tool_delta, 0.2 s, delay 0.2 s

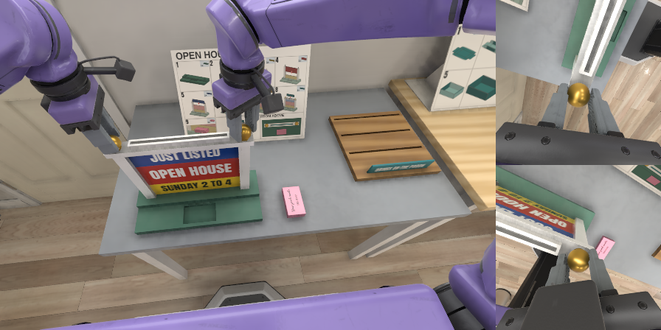R -10 347 325, 0 100 0, 75 0 66, 31. L -278 346 294, 0 100 0, 25 0 -97, 32. Base. Head -6 56. Camera 1384, 0 83 56, 100 0 0

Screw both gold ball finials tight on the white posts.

R500500500500500501469 L500500500500500500519
